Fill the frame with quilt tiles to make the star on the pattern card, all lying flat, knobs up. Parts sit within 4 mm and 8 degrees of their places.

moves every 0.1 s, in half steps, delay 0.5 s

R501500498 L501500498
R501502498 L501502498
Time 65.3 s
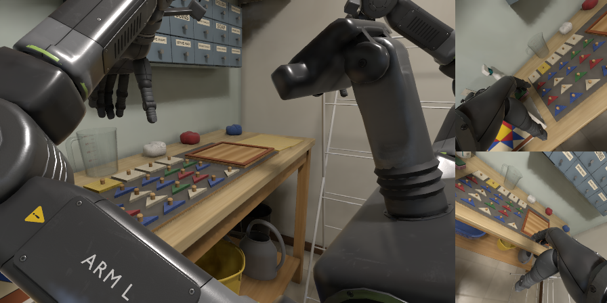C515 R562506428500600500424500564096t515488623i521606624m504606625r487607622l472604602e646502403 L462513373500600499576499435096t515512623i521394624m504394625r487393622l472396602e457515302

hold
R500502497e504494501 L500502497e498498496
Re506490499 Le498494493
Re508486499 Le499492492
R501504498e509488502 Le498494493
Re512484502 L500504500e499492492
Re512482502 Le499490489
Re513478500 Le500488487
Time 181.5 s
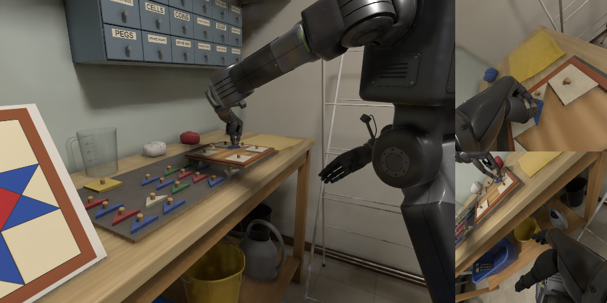C515 R593576468429545446463542583096t515488623i521606624m504606625r487607622l472604602e704543431 L511563529499600500443499418001t515465625i516443626m506456568r490459561l479460555e507502436

Lt500502499i500498499
Lt500502500i500497500
Lt500505500i499493500m500500501r500500501l500500501
Lt500505500i499493500m500500502r500500502l500500502
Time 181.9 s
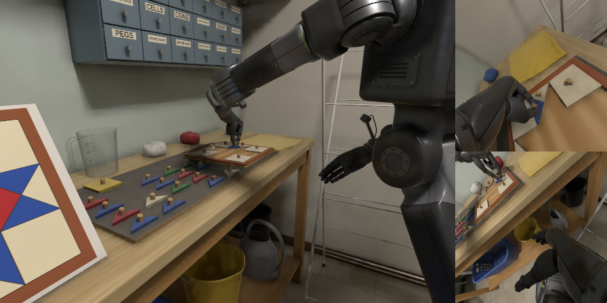C515 R593576468429545446463542583096t515488623i521606624m504606625r487607622l472604602e704543431 L512563530499600500443500418002t515467625i516442627m506456568r490459561l479460555e508502437

Lt500503499i499496499m500500502r500501503l500501503
Lt500500499m500500502r500501503
Lm500500502l500501502
Lm500500502r500500502l500500502
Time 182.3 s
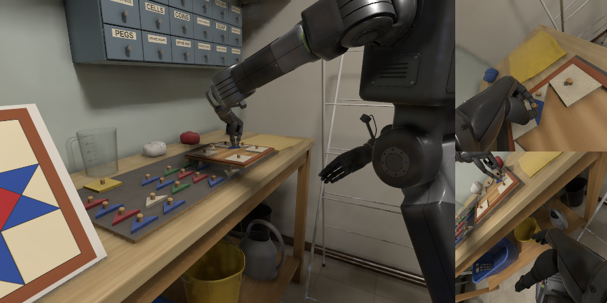C515 R593576468429544446463542583096t515488623i521606624m504606625r487607622l472604602e704543431 L511563530499600500443499418007t515469625i516439626m506456568r490459561l479460555e508502437

Lm500500502
Lm500500502
Lm500500502
hold
L500500500
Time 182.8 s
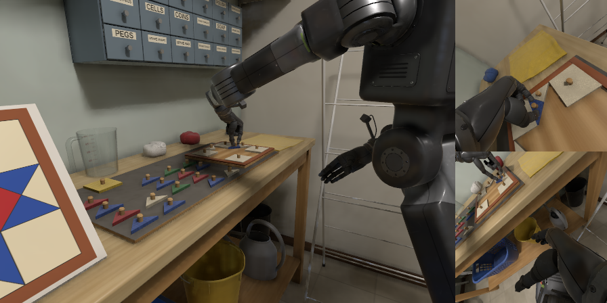C515 R593576468429545446463542583096t515488623i521606624m504606625r487607622l472604602e704543431 L512563530499600500443499418011t515472624i515435625m506456572r490460565l478461559e508502437

L500498500
L500496500
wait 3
L502492499
L501480497
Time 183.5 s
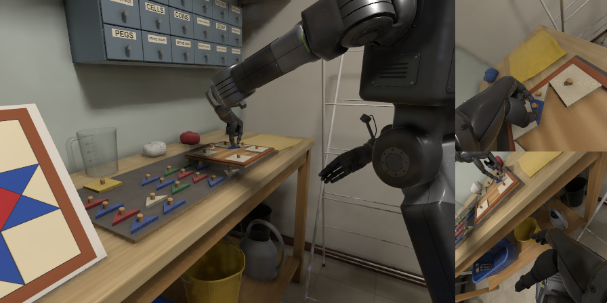C515 R593576468429545446463542583096t515488623i521606624m504606625r487607622l472604602e704543431 L511563530499600500443500418011t515472624i515435625m507457574r490460566l478461559e508502437

L496466495
L491462486
L477472461
L460488432e449494431
L443500404499498498500e441496404
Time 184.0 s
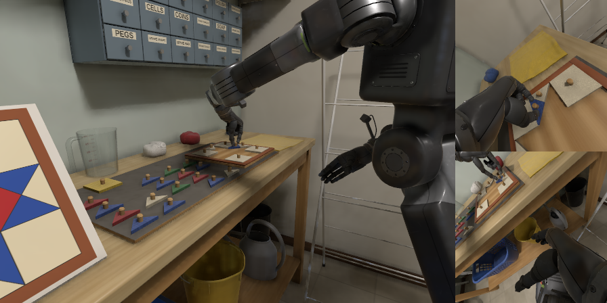C515 R593576468429544446463542583096t515488623i521606624m504606625r487607622l472604602e704543431 L512561530499600500443500418011t515472624i515435625m507457574r490460566l478461559e507501437

L436504385e442496389
L432504378500498500500e449492380
L431502376
L433500376
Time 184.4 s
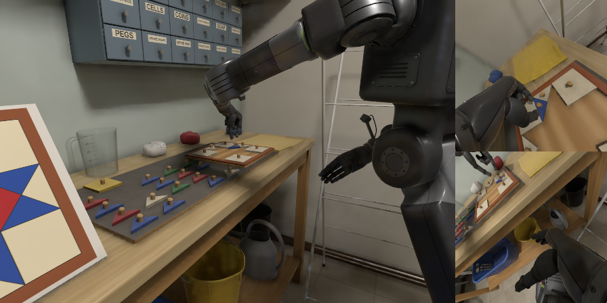C515 R593576468429544446463542583096t515488623i521606624m504606625r487607622l472604602e704543431 L508555524499600500443499418011t515471624i515435625m507457574r490460566l478461559e500499428

L432500374499498498500
L433502376
L430502374
L431500376
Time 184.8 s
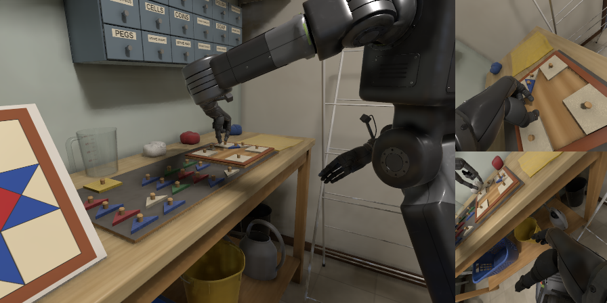C515 R593576468429545446463542583096t515488623i521606624m504606625r487607622l472604602e704543431 L495555501499600500444500417011t515472624i515435625m507457574r490460566l478461559e489498404

L429500377497498499500
L430500374
L432500378498498501500
L438502389500498500500
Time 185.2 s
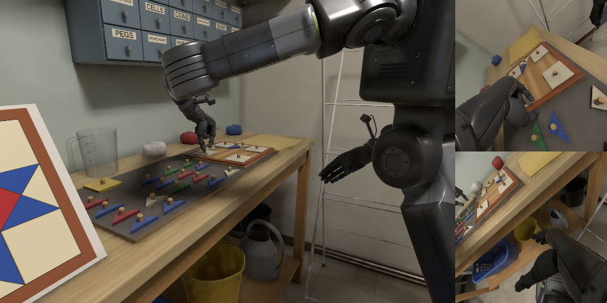C515 R593576468429545446463542583096t515488623i521606624m504606625r487607622l472604602e704543431 L481555475499600501445500416011t515472624i515435625m507457574r490460566l478461559e486492382

L446506405
L464518437
L482526468
L494526489498500501500
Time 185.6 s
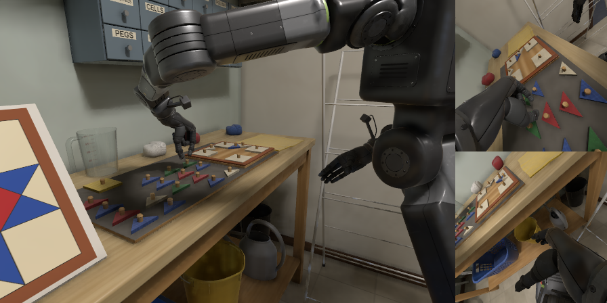C515 R593576467429545446463542583096t515488623i521606624m504606625r487607622l472604602e704543431 L467555449499600500446500416011t515472624i515435625m507457574r490460566l478461559e486482366

L497520499
L501512502
hold
hold
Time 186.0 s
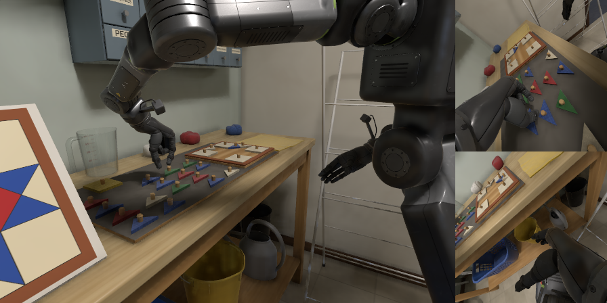C515 R593576467429545446463542583096t515488623i521606624m504606625r487607622l472604602e704543431 L457557432500600501447500415011t515472624i515435625m507457574r490460566l478461559e487477362

hold
hold
hold
L503500501
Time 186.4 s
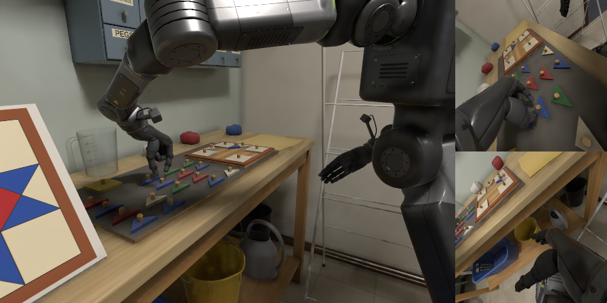C515 R593576467429545446463542583096t515488623i521606624m504606625r487607622l472604602e704543431 L457560432499600500447500415011t515472624i515435625m507457574r490460566l478461559e487479362

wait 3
L501512504
L500522504
L499528503
L500524500
L501518502
L501512502
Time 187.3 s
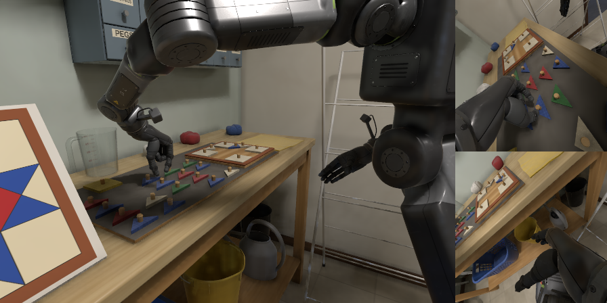C515 R593576467429545446463542583096t515488623i521606624m504606625r487607622l472604602e704543431 L457560432499600500447500415011t515472624i515435625m507457574r490460566l478461559e487479362

hold
hold
hold
Lt500496500i500504500
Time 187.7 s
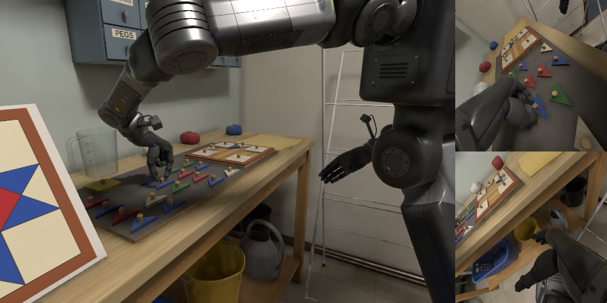C515 R593576467429545446463542583096t515488623i521606624m504606625r487607622l472604602e704543431 L456565432499600500447500415011t515472624i515435625m507457574r490460566l478461559e487482364

hold
Lt500496500i500504500
Lt500497500i500505500
Lt500497500
Lt500497500i500505500
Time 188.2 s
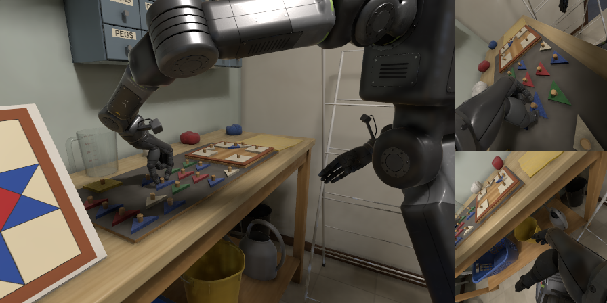C515 R593576467429545446463542583096t515488623i521606624m504606625r487607622l472604602e704543431 L456566432499600500447500415011t515471624i515435625m507457574r490460566l478461559e487483364

Lt501500500i500502500
Lt501497499i501504498m500500498r500500499l501500499
Lm500500497r500500497l501500497
Lt500494499i501505499m500500497
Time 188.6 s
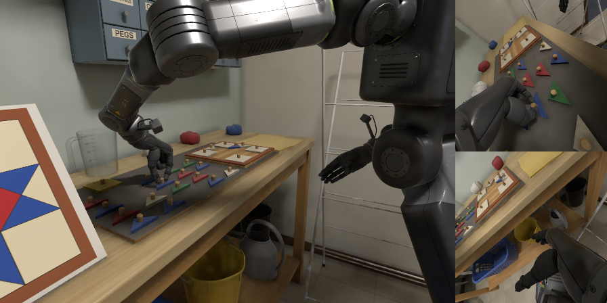C515 R593576467429545446463542583096t515488623i521606624m504606625r487607622l472604602e704543431 L456566432499600500447500415003t515467624i516440626m507457574r490460566l478461559e487483364

Lm500500497r500500497l500500498
Lm500500497r499499498l500499498
hold
L501498502
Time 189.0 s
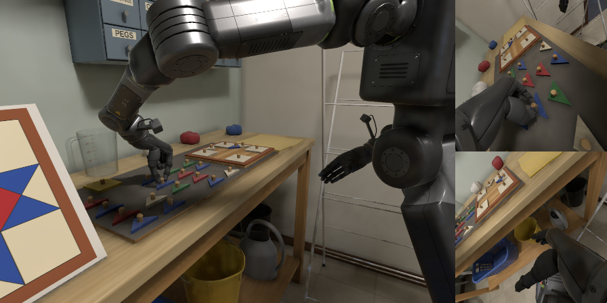C515 R593576467429545446463542583096t515488623i521606624m504606625r487607622l472604602e704543431 L456566432499600500447500415002t515466624i516443625m507456573r490460565l479461559e487483364

L501486502
L501470502
L502450506500498500500
L507440514500492500500
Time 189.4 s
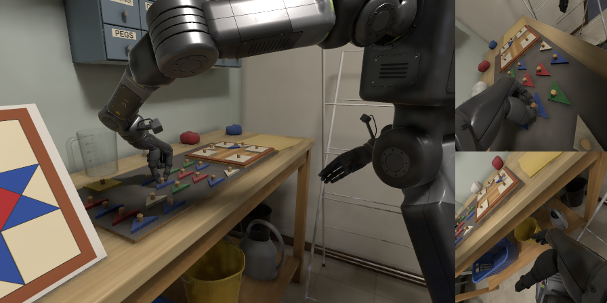C515 R593576467429545446463542583096t515488623i521606624m504606625r487607622l472604602e704543431 L456566432499600500447500415001t515466625i516442626m507456569r490459561l479460556e487483364

L520454544500478500500
L534480575500464500500
L545496599500452500500
L548498608500446500500
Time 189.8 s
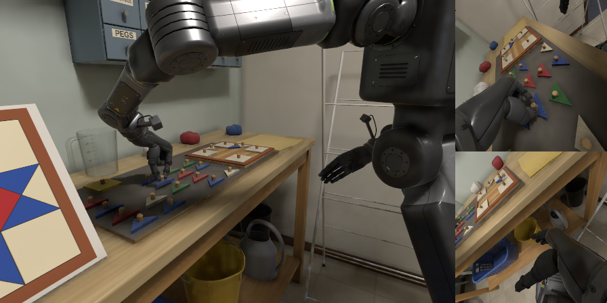C515 R593576467429545446463542583096t515488623i521606624m504606625r487607622l472604602e704543431 L456562432499600500447500415001t515466625i516442626m507456569r490459561l479460555e487479363

L548498606500446500500e493522532
L547498604500448500500
L544498603502450499500
L546502607502448499500
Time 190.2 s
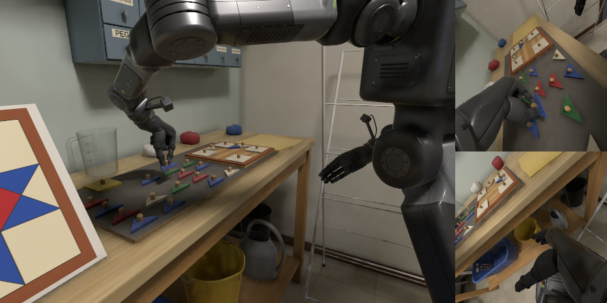C515 R593576467429545446463542583096t515488623i521606624m504606625r487607622l472604602e704543431 L461554442499600500463499407001t515466625i516443626m507456569r490459561l479460555e487477362

L545500611501446502500e504568580
L548500619501442502500
L551502626501436502500
L555500633501432502500
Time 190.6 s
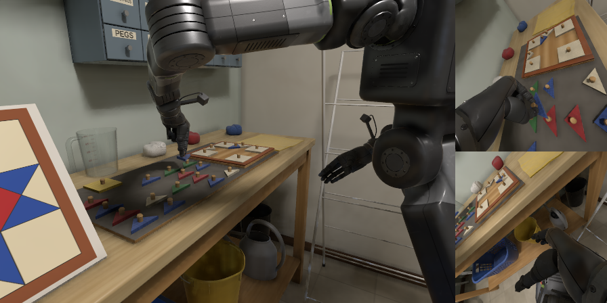C515 R593576467429545446463542583096t515488623i521606624m504606625r487607622l472604602e704543431 L470553464500600499500499400001t515466625i516442626m507456569r490459561l479460555e486483370

L559500636500430500500
L555502627498434501500
L550506612498442501500
L539514584499456503500
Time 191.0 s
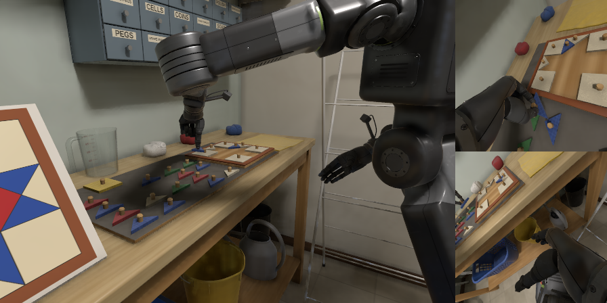C515 R593576467429545446463542583096t515488623i521606624m504606625r487607622l472604602e704543431 L480553487500600499537499407001t515466625i516442626m507456569r490459561l479460555e488498390

L524530549499474503500
L512538521498486501500
L504532505
L500520500
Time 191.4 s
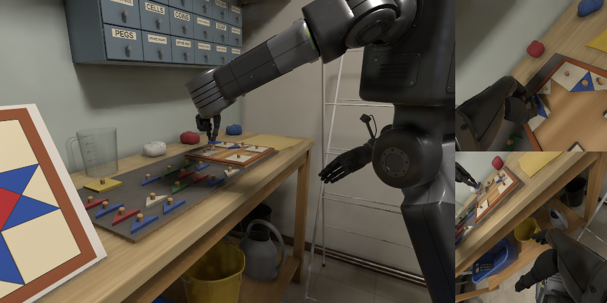C515 R593576468429545446463542583096t515488623i521606624m504606625r487607622l472604602e704543431 L491553514501600500574499433001t515466625i516442626m507456569r490459561l479460555e500507422

hold
L502504499
hold
hold
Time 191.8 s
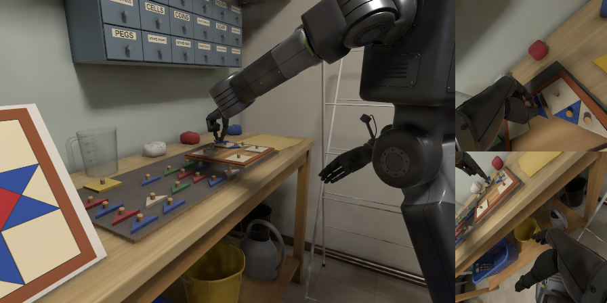C515 R593576468429545446463542583096t515488623i521606624m504606625r487607622l472604602e704543431 L495558524500600499585499447001t515466625i516442626m507456569r490459561l479460555e508509431

hold
hold
hold
L499502498
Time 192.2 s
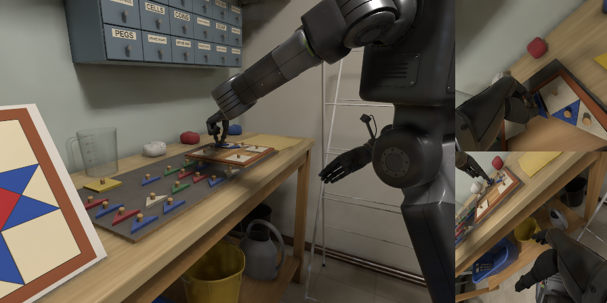C515 R593576468429545446463542583096t515488623i521606624m504606625r487607622l472604602e704543431 L495559523500600499585499447001t515466625i516442626m507456569r490459561l479460555e508510431

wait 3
L501502502500504500500
L503506503500506500500
L503510501
L502514499
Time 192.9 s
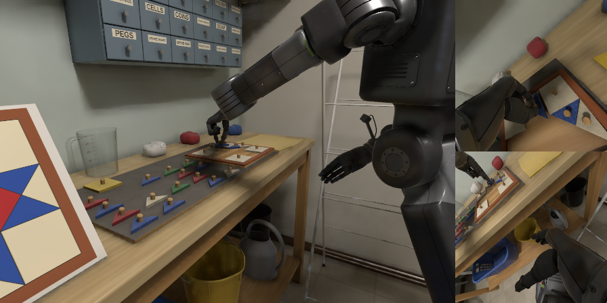C515 R593576468429545446463542583096t515488623i521606624m504606625r487607622l472604602e704543431 L495560523500600499585499447001t515466625i516442626m507456569r490459561l479460555e508510431

L500512500
L499510503
L496508508
L493506511
L495504508
